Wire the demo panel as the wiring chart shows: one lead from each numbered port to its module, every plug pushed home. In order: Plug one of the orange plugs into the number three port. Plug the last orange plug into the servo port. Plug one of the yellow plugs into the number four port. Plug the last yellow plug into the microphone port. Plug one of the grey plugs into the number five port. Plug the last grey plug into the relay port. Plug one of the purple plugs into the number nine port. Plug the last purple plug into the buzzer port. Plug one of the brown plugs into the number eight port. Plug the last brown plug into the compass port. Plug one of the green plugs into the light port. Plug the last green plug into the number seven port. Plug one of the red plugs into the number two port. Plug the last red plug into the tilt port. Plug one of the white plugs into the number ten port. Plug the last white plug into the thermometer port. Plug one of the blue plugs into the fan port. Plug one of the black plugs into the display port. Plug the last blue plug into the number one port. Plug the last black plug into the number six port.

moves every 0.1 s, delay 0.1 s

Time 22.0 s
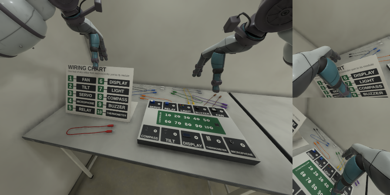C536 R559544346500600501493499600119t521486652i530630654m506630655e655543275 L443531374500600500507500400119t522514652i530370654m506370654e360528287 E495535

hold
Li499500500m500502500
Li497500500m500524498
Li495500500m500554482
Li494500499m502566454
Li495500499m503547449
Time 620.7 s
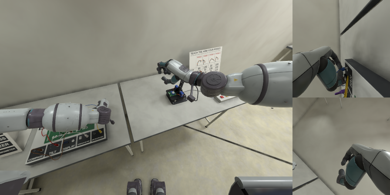C551 R517586360450571550450429550006t524539633i526577635m509554593e658530276 L399668363422559520479506402000t523456633i528431635m509444578e347575284 E500551

L500499500
L500497500
L496497502499500500500
L491499503498500501500
L489500504
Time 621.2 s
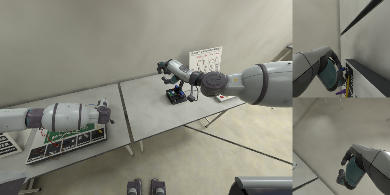C551 R517586360450571550450429550006t524539633i526577635m509554593e658530276 L399667363422559520479506402000t523456633i528431635m509444578e347575284 E500551

L490500504498500500500e498494500
L494500503
L497500502
hold
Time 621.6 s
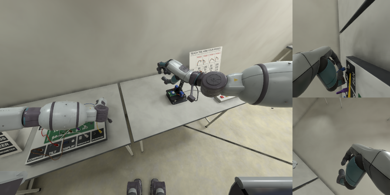C551 R517586360450571550450429550006t524539633i526577635m509554593e658530276 L395667365421559518479503402000t523456633i528431635m509444578e346572283 E500551

hold
hold
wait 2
L500501500
L500503500
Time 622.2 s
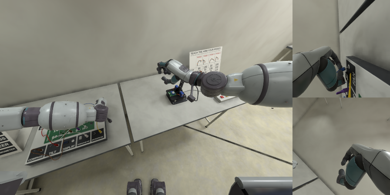C551 R517586360450571550450429550006t524539633i526577635m509554593e658530276 L395667365422559518479503402000t523456633i528431635m509444578e346572283 E500551

L501503500
L501503500
L501502500
L500502500
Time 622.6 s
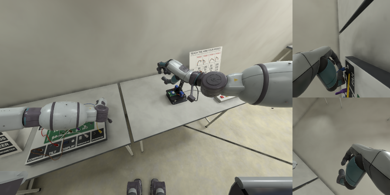C551 R517586360450571550450429550006t524539633i526577635m509554593e658530276 L395668365422559518479503402000t523456633i528431635m509444578e346573284 E500551

L501502499
hold
hold
hold
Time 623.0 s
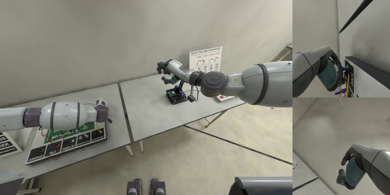C551 R517586360450571550450429550006t524539633i526577635m509554593e658530276 L395668365422559518480503402000t523456633i528431635m509444578e346573284 E500551

L502501499
L503500499
L504500499500500501500
L504500499
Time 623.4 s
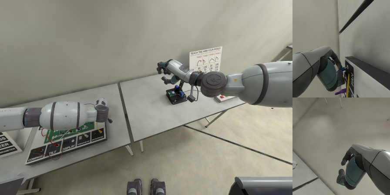C551 R517586360450571550450429550006t524539633i526577635m509554593e658530276 L395668365422559518480503402000t523456633i528431635m509444578e346573284 E500551

L505501499
L505501498
L505501498
L504501498
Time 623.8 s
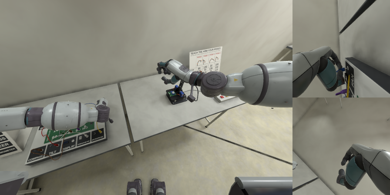C551 R517586360450571550450429550006t524539633i526577635m509554593e658530276 L397668365421559518480503402000t523456632i528431635m509444578e347574284 E500551

L504502498
L504502498
L505502498t504490496i501510495
L505503498
